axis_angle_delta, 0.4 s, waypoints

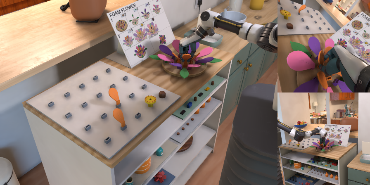R 464 -520 63, 0 14 -99, 92 39 5, 4, tips 15 33 124, 16 58 125, 7 45 63, -10 42 56, -22 42 51. Base. Camera 136 701 774, 35 -72 -59, -90 -43 -2

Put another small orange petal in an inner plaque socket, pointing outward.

position: -0.1 0.1 -0.6; rotation: -0.48 -0.77 0.43 1.2; gripper: 0.0; thumb: 0.2 1.7 -0.6; index: 0.3 -1.7 -0.7; middle: 0.0 0.0 0.0; ring: 0.0 0.0 0.0; little: 0.0 0.0 0.0
